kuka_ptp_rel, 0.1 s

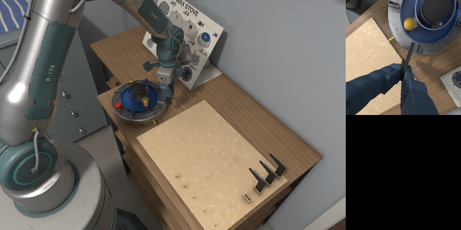R joints -6 34 111 -1 35 66, 537 54 150, 0 -1 -100, 86 51 -1, 4. Torso joints 247. Camera 70 -460 893, 43 45 -78, 72 -69 -1

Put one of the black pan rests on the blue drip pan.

PTP_REL {A1 -1.61, A2 0.68, A3 -0.82, A4 0.27, A5 0.23, A6 0.54}
GRIP(0.3)
